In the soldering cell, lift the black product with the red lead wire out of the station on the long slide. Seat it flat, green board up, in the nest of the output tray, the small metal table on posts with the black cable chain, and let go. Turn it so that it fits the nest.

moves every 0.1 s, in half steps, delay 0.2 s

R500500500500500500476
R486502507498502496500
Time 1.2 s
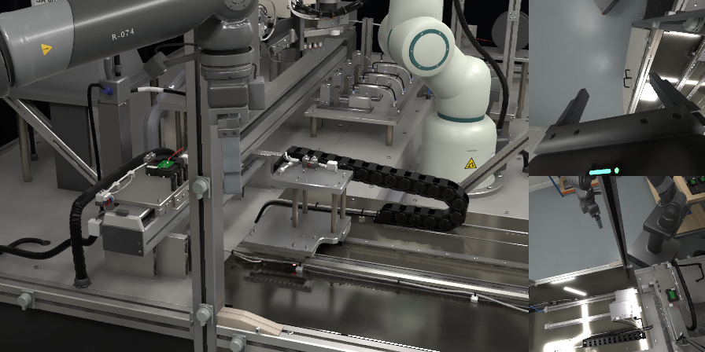C522 R491603512505600496497504600110e401568471

R465504515498506490500
R435504528497510482500
R409508540498514475500
R393514555500514473500
R391520563503512476500e397488481
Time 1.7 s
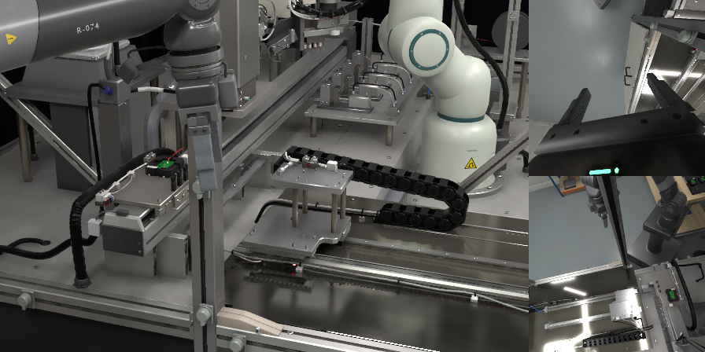C522 R482604516514599493503506600098e392564470

R400524580507514483500
R414528595515518489500
R436530612521530497500
R458530620526546501500
R475526622527556503500
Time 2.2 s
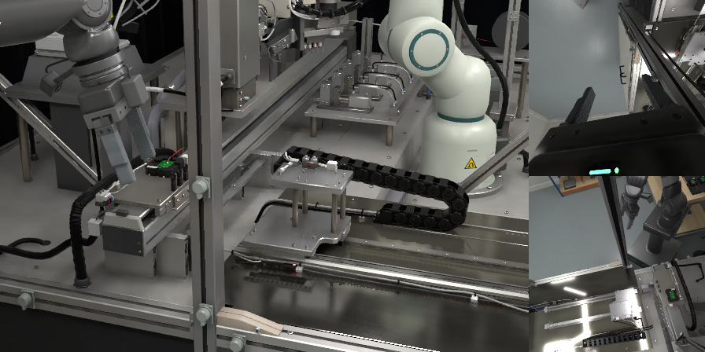C522 R456611540530595497522496597086e367557471

R486522613527560503500
R494518604526564504500
R498516599524564503500
R497514594521564503500
R497512588520564502500
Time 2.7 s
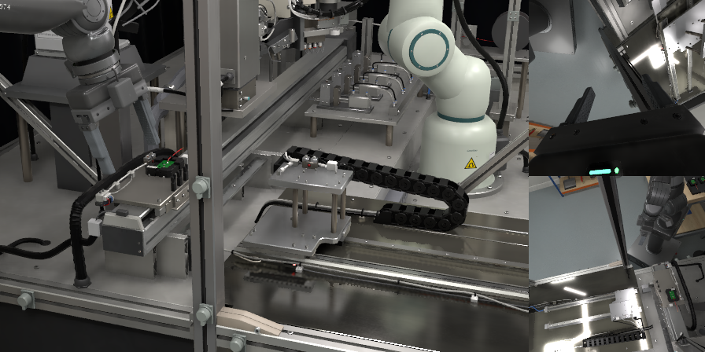C522 R452618569528596502570478568086e366546496

R498512584518566500500
R498512581518566500500
R498512581520564499500
R498512578520564499500
R498512575517564499500
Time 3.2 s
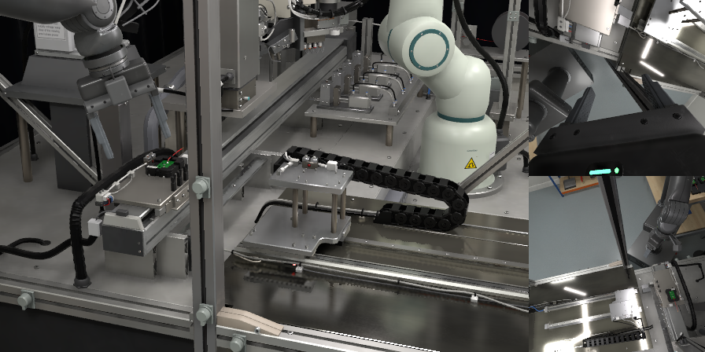C522 R452621591529596501595471513086e365541521

R496512574517564499500
R495512573518564497500
R496512571518566497500
R496512568518566497500
R496510568518564497500
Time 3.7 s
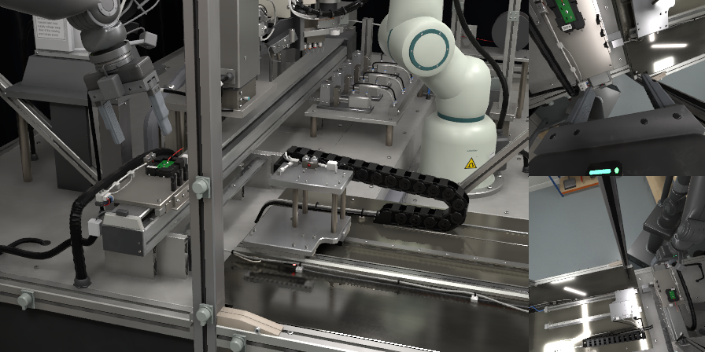C522 R451625610531595498584472454086e365541542

R494510567518564497500
R494512567517566496500
R494512567517566496500
R493512566518564495500
R495512563518564495500
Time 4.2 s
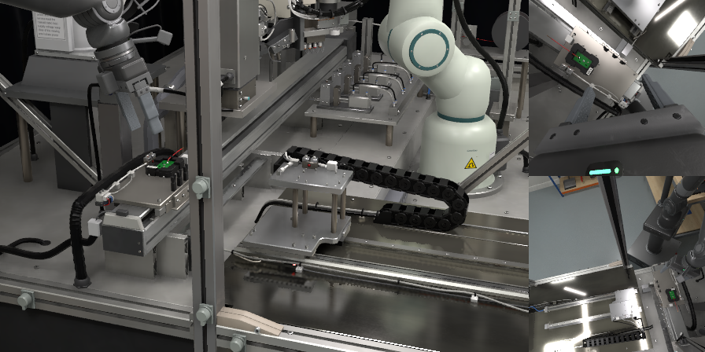C522 R450628628532595494541481411086e363546562

R493512563518564495500e481532576
R492512560515564495500
R492510557515562495500
R496508547515552495500
R495506536511536496500
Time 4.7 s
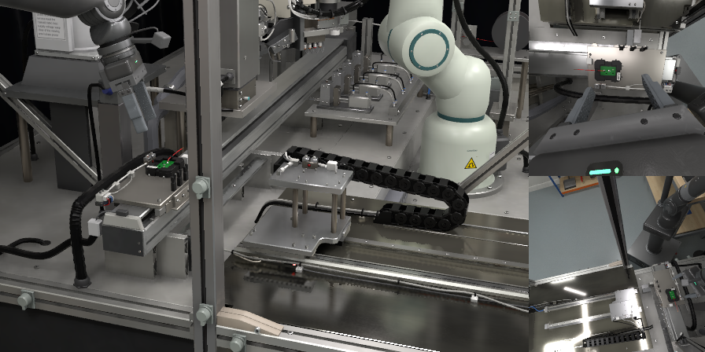C522 R448631643532594490489493401086e360553577

R497504521505522497500
hold
hold
hold
hold
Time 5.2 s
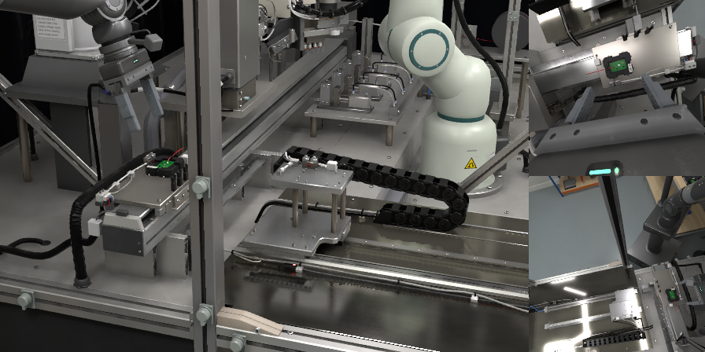C522 R448632649532594488466500406086e358558587

hold
R507524495
R514550491
R518574489
R516580490
R514568493
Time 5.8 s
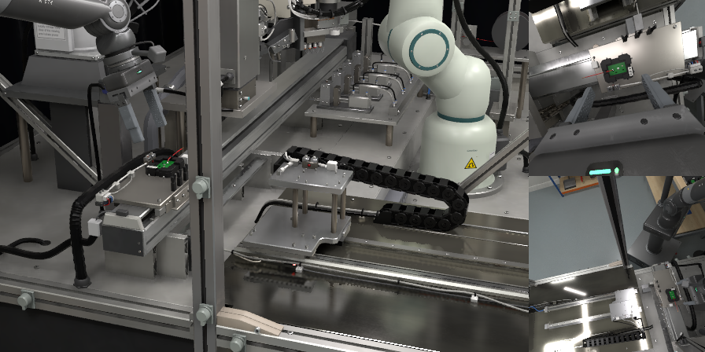C522 R450641648532594488466500406086e359560589

R510546495501502501460
R504524498501502501460
R503508500500500500460
hold
hold
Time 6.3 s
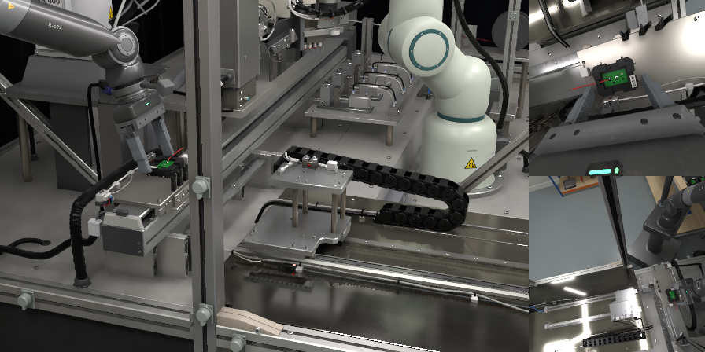C522 R452652647532594488465500406086e361563593

R499498499500500500460
R500498500500500500460
R500498500500500500490
R500500500500500500490
R500500500500500500490
hold
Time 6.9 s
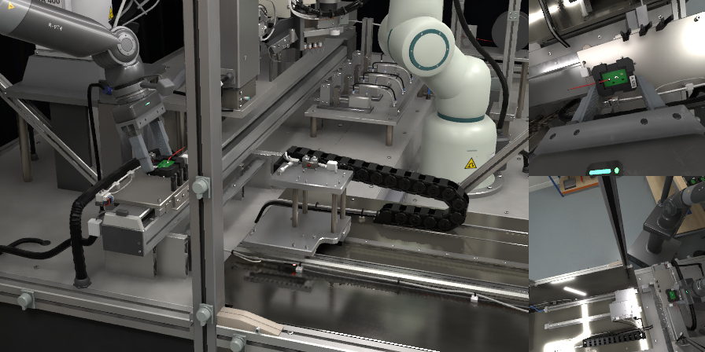C522 R452652647532594488465500406069e361563593

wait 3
R501480499
R501460499500496500500
R507444498501482499500
R514442499500464500500
R525448496500450500500
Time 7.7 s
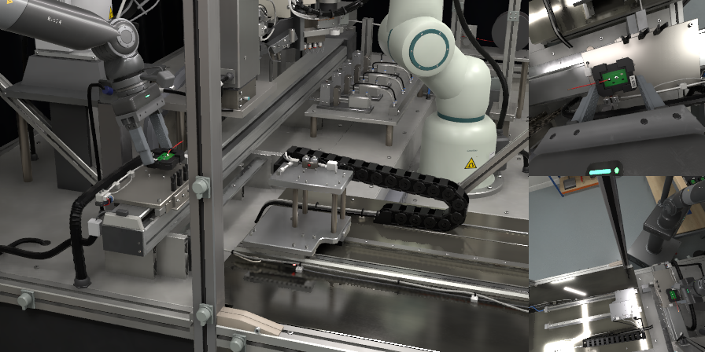C522 R453646647533594490470500404069e361560589

R532460494500444500500
R542470489500440500500
R554474484500440500500
R572478479501440499500
R586482475501442499500
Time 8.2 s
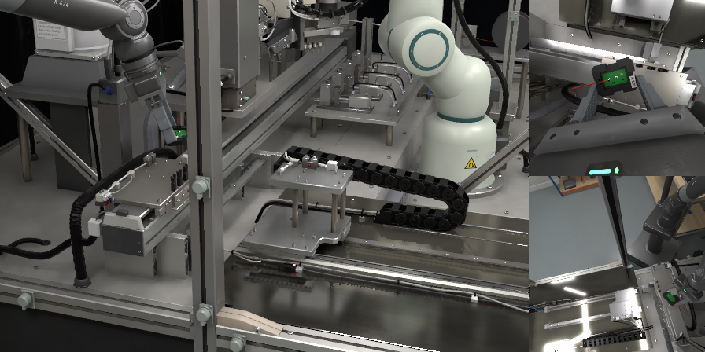C522 R462636644533594506520500402069e369553577

R593490470500446500500
R592494469500454500500
R575496476501466499500
R550498483501478499500
R522498493
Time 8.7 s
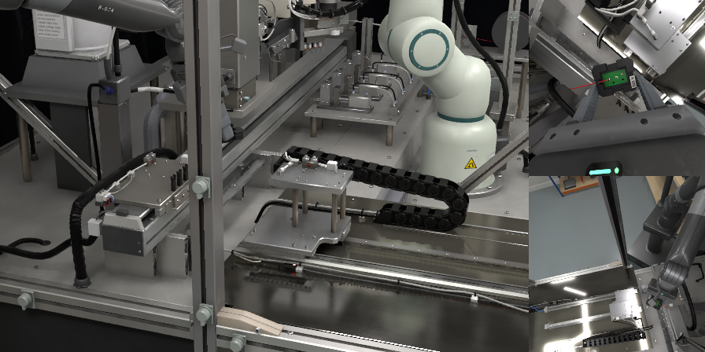C522 R485633637527594521560500420069e386554572

R507500498
hold
hold
hold
R508498497500496500500
R529496494499492501500
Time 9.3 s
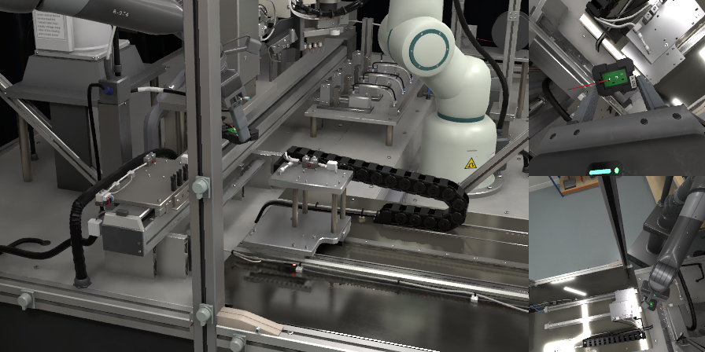C522 R488633636527594522564500423069e388555572

R557494489496484502500e542526519
R582494482496476502500e561538527
R599494475499470501500e578548524
R606496468500464500500e592556514
R603498465503460500500e594560506
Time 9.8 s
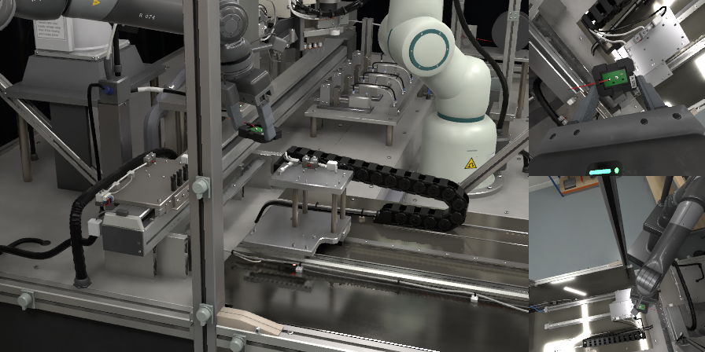C522 R504632632521595524576500435069e401563576

R591502463504458498500e589560496
R573504466504464498500e575552491
R552504474503472497500e555538490
R529502485503484497500e531522492
R511500494501494499500
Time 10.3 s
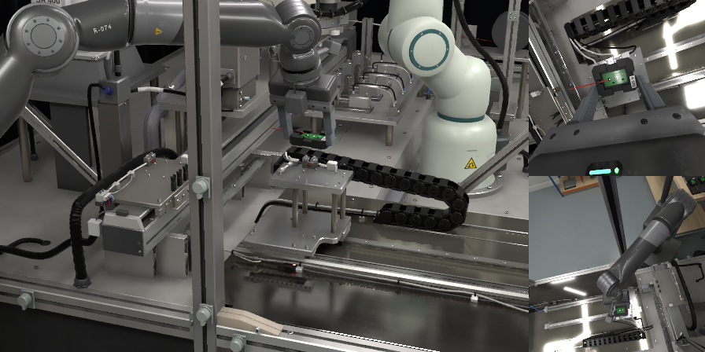C522 R525632623512594531593500463069e421577576

hold
hold
R500504500
R501524493
R502548489
R504558490
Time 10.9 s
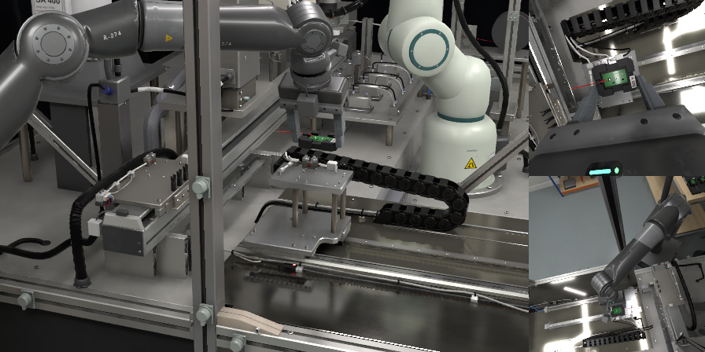C522 R527633622512594532594500465069e423578575

R502554494
R501540499
R500528500
R500518500
R500512500
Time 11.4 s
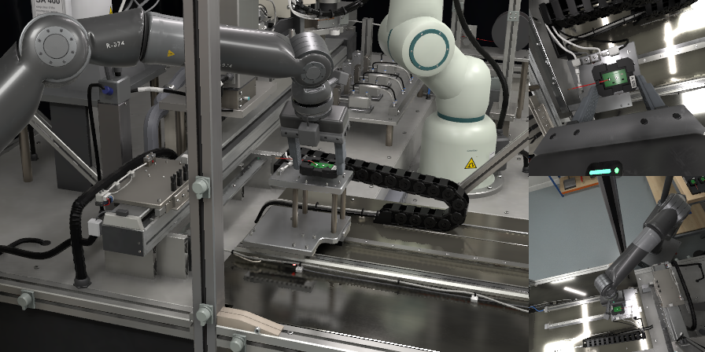C522 R527646620512594532594500465069e423579576

R500506500
hold
hold
R500504500500500500517
hold
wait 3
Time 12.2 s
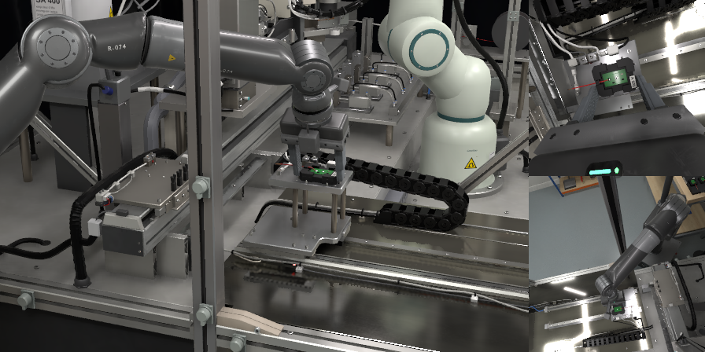C522 R527648620512594532594500465069e424579576

hold
hold
hold
R499488499
R496468499
R490440496500500500524
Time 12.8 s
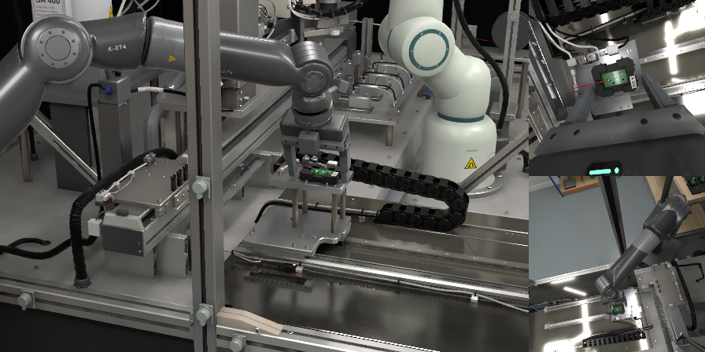C522 R527648620512594532594500465086e424579576

R480416496
R476410497
R477430499
R484460500
R493484499
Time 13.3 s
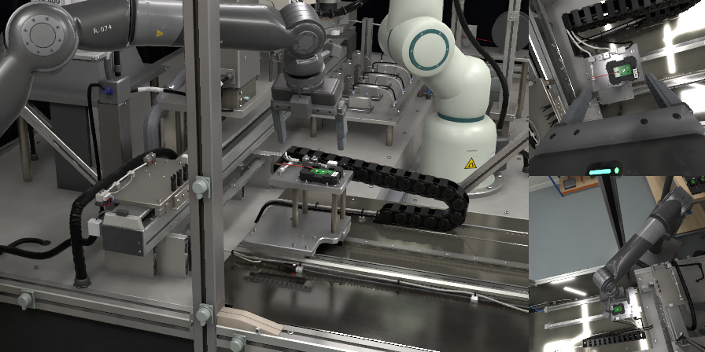C522 R523629620512594532594500465108e419572573

hold
R500500500
hold
hold
hold
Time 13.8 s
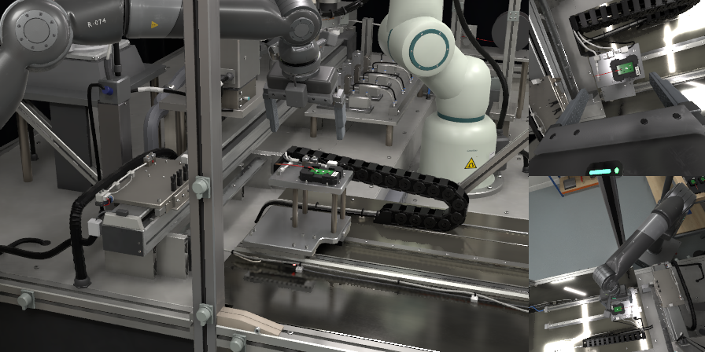C522 R522627620512594532594500465110e418572573

hold
hold
hold
hold
hold
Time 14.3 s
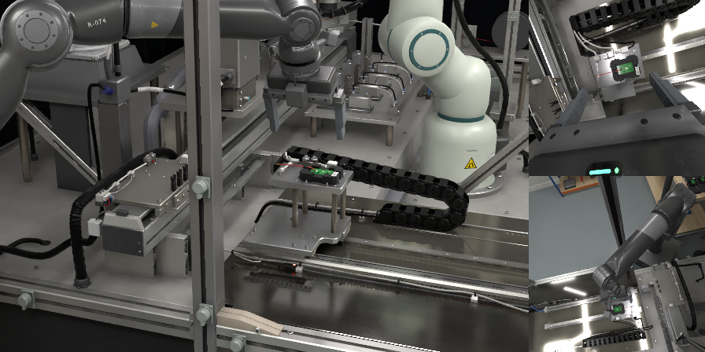C522 R522627620512594532594500465110e418572573

done
